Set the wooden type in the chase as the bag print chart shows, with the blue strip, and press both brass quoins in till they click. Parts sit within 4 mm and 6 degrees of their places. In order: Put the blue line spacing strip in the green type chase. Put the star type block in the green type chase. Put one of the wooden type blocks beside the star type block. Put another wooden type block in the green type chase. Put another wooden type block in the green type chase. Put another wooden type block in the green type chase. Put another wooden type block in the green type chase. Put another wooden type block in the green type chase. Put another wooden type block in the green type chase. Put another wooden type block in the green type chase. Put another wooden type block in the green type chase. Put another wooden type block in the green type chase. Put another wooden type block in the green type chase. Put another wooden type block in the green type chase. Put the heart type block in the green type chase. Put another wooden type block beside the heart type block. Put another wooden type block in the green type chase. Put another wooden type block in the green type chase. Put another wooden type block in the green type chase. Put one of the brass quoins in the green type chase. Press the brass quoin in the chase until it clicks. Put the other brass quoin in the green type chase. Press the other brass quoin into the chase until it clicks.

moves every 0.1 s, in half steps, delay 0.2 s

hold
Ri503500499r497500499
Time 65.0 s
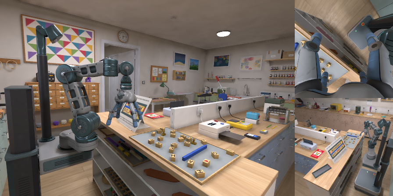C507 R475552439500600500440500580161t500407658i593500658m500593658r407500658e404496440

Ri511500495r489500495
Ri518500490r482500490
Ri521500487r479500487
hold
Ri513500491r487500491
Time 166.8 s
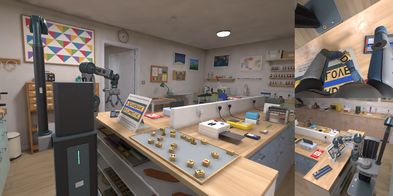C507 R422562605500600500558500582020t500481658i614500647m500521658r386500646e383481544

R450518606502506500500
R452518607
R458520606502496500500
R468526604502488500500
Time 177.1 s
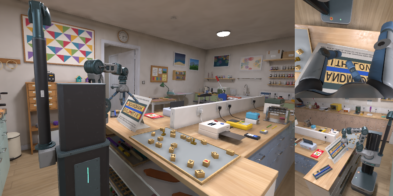C507 R452550555500600500505500600026t500478658i624500638m500522657r376500638e414481495

B453500499
B462500499
B471500500
B482500500
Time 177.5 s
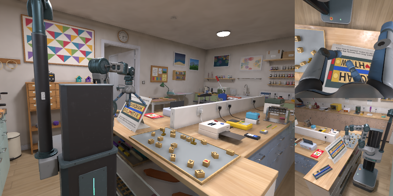C507 R467550536500600500505500600026t500478658i624500638m500522657r376500638e429481476

B493500500
hold
hold
hold
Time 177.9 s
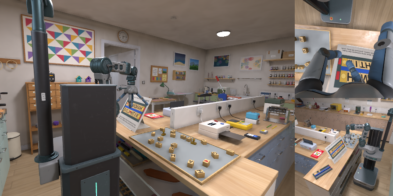C507 R471550531500600500506500600026t500478658i624500638m500522657r376500638e434481469

hold
hold
R511502496500494500500
R528506488500486500500
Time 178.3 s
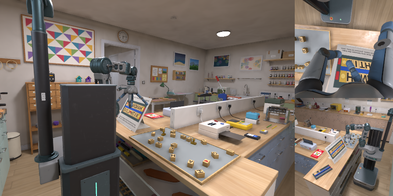C507 R470550531500600500506500600026t500478658i624500638m500522657r376500638e434481469

R555512477500474500500
R577520468500462500500
R598524460500450500500
R612528457500442500500
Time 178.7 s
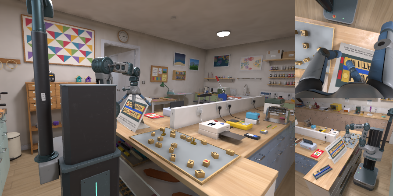C507 R478552528500600500491500600026t500478658i624500638m500522657r376500638e436481469

R618530460500442498500
R620532468500448498500
R620538480500460498500
R621542494502472498500
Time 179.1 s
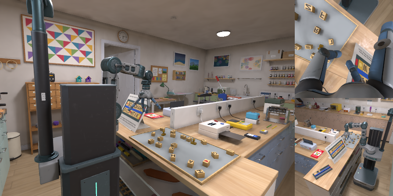C507 R502558520499600500453500588026t500478658i624500638m500522657r376500638e448480471

R620546509502484498500
R618548517500492498500
R615550524499496496500
R612550529501498496500
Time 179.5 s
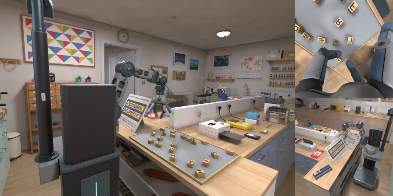C507 R527567519499600500437499578026t500478658i624500638m500522657r376500638e467485478

R597544526501498496500
R580536523502498498500
R556524517
R535514511
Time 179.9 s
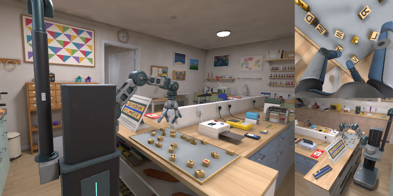C507 R549576523499600500435500576026t500478658i624500638m500522657r376500638e486498488

R516506507
hold
hold
hold
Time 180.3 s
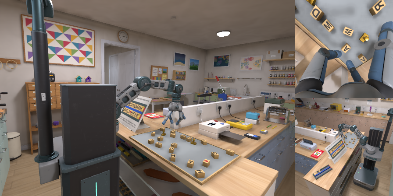C507 R556579525499600500435500576026t500478658i624500638m500522657r376500638e493506491

hold
R495512497500498498500
R491526494
R488540490500498500500
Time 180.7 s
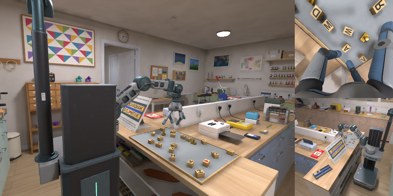C507 R556579525500600500435500576026t500478658i624500638m500522657r376500638e492506491

R488546490
R491546494
R495538497e507508495
R498530498
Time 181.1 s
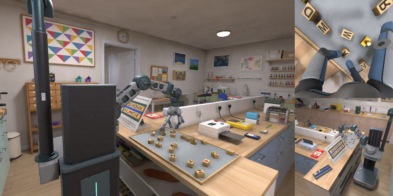C507 R553588523500600500434500575026t500478658i624500638m500522657r376500638e491505490

R499520496
R500512500
hold
hold
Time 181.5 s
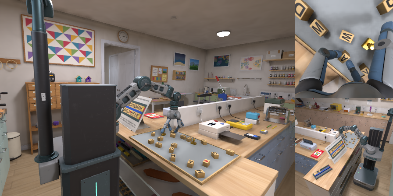C507 R553594523500600500434500575026t500478658i624500638m500522657r376500638e493506490

Rt500505500m500496501
hold
Rt500506500m500495500
Rt500502499m500497498r500500501
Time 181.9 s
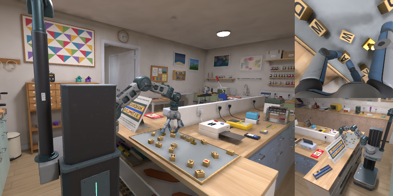C507 R553594523500600500434500575023t500480658i624500638m500521658r376500638e493506490

Rt500503498i498500502m500495497r503500503
Ri496500503r505500505
Ri496500504r506500505
Ri496500504m500496498
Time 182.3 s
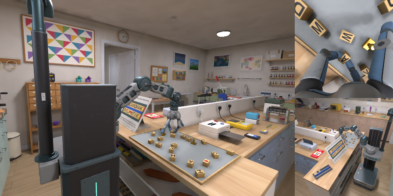C507 R553594523500600500434500575021t500481658i623500639m500520658r377500639e493506490

Ri494500505r503500502
Rt500502499i497500502r504500503
hold
Ri499500501r503500503
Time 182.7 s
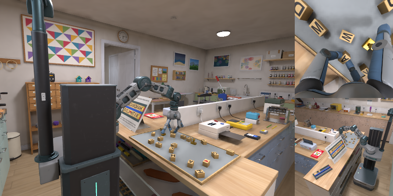C507 R553594523500600500434500575021t500481658i618500644m500521658r383500644e493506490

Ri497500502
hold
Ri499500501r498500498
Ri499500501r496500497
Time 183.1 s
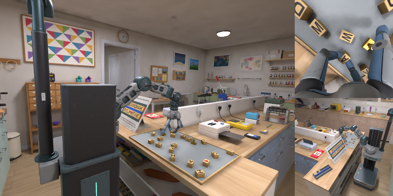C507 R553594523500600500434500575021t500481658i615500646m500520657r385500646e493506490

hold
Ri501500499
R500494500
R500480500i501500499
R500460498i499500501
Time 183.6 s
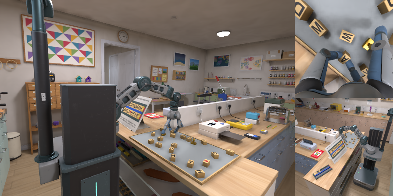C507 R553594523500600500434500575021t500481658i614500647m500520657r382500644e493506490

R498440498
R485434497
R466444493498502500500i501500499
R438454488498504500500i503500497
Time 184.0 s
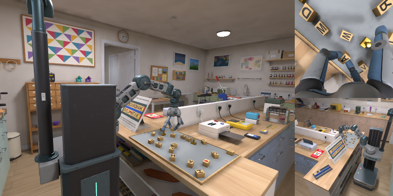C507 R553586523501600500434500575021t500481658i615500646m500520657r382500644e491504489

R415456482500506502500
R398454479500510502500i499500500
R392454479500512502500
R387456484498512502500e413454454
